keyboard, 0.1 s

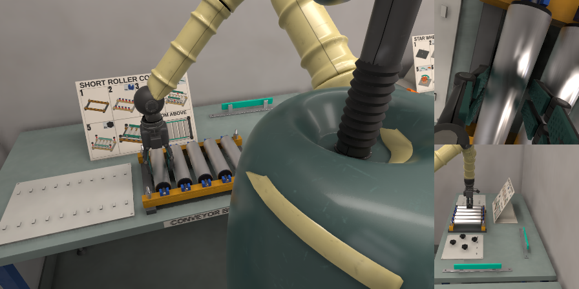R -202 589 756, 0 100 0, 96 0 28, 55. Base. Camera 659, -1 56 83, 100 2 0

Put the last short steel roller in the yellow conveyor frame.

> r24
